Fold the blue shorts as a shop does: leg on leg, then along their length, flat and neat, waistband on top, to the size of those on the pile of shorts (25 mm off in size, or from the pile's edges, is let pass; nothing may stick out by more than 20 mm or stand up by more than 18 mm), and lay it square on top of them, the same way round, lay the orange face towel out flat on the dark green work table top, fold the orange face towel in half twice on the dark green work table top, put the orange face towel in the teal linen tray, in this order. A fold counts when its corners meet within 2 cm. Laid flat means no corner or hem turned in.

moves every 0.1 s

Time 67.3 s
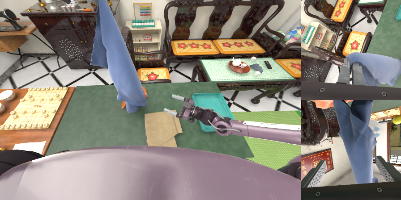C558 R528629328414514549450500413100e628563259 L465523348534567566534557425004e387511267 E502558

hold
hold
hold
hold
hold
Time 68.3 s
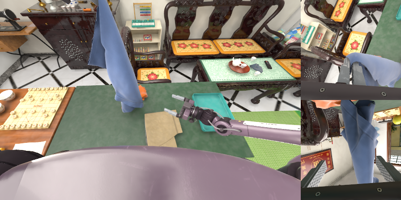C558 R528629328414514549450500413100e628563259 L465523348534567566534557425004e387511267 E502558

hold
hold
hold
hold
hold
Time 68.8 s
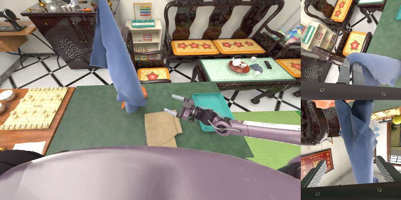C558 R528629328414514549450500413100e628563259 L465523348534567566534557425004e387511267 E502558

hold
hold
hold
hold
hold
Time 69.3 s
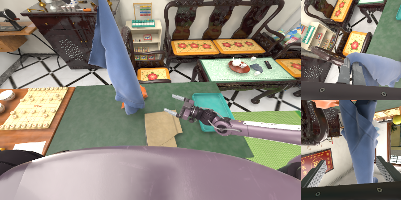C558 R528629328414514549450500413100e628563259 L465523348534567566534557425004e387511267 E502558

hold
hold
hold
hold
hold
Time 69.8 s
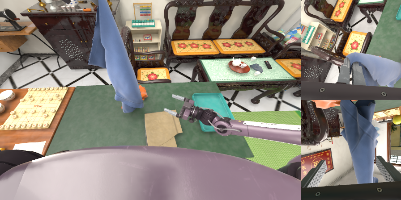C558 R528629328414514549450500413100e628563259 L465523348534567566534557425004e387511267 E502558

hold
hold
hold
hold
hold
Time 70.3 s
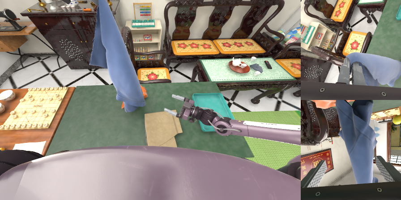C558 R528629328414514549450500413100e628563259 L465523348534567566534557425004e387511267 E502558

hold
hold
hold
hold
hold
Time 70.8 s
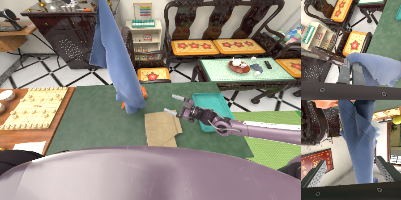C558 R528629328414514549450500413100e628563259 L465523348534567566534557425004e387511267 E502558

hold
hold
hold
hold
hold
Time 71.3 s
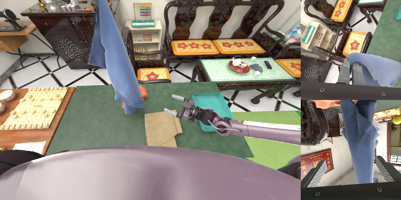C558 R528629328414514549450500413100e628563259 L465523348534567566534557425004e387511267 E502558

hold
hold
hold
hold
hold
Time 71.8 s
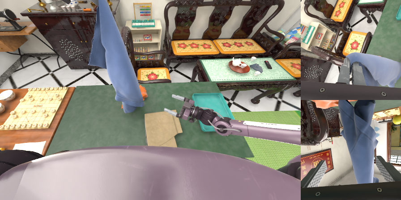C558 R528629328414514549450500413100e628563259 L465523348534567566534557425004e387511267 E502558

hold
hold
hold
hold
hold
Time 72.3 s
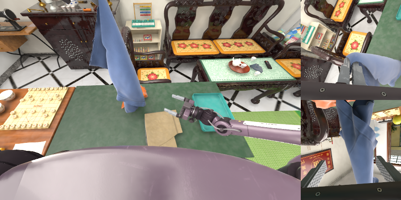C558 R528629328414514549450500413100e628563259 L465523348534567566534557425004e387511267 E502558

hold
hold
hold
hold
hold
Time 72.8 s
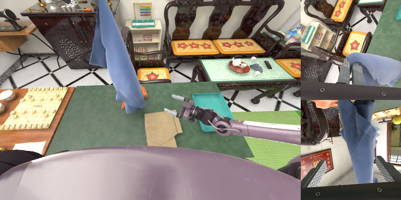C558 R528629328414514549450500413100e628563259 L465523348534567566534557425004e387511267 E502558

hold
hold
hold
hold
hold
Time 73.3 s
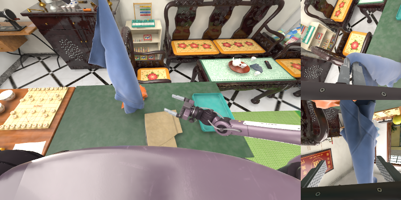C558 R528629328414514549450500413100e628563259 L465523348534567566534557425004e387511267 E502558

hold
hold
hold
hold
hold
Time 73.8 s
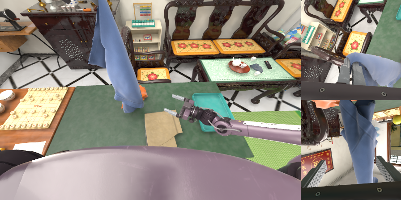C558 R528629328414514549450500413100e628563259 L465523348534567566534557425004e387511267 E502558

hold
hold
hold
hold
hold
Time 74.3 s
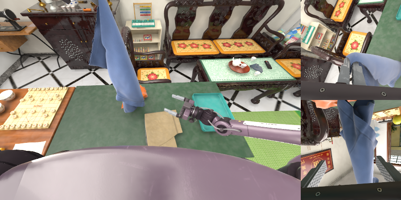C558 R528629328414514549450500413100e628563259 L465523348534567566534557425004e387511267 E502558

hold
hold
hold
hold
hold
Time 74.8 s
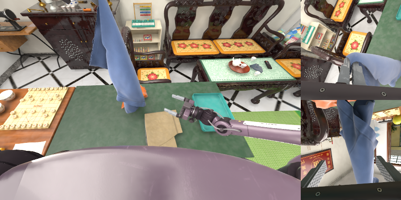C558 R528629328414514549450500413100e628563259 L465523348534567566534557425004e387511267 E502558

hold
hold
hold
hold
hold
